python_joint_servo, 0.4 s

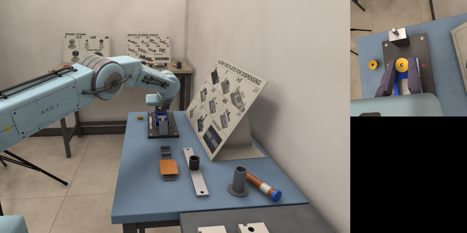R joints 42 73 9 40 20 45 105, 745 -444 60, 68 2 -73, 3 -100 0, 24. Torso joints 544. Camera -252 -386 436, 92 -10 -39, -10 -99 2
arm.servo_j([0.726, 1.273, 0.153, 0.695, 0.353, 0.789, 1.830])
arm.gripper.move(0.024)
torso.move(0.544)

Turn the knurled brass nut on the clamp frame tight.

arm.servo_j([0.572, 1.151, -0.089, 0.969, 0.537, 0.393, 2.338])
arm.gripper.move(0.000)
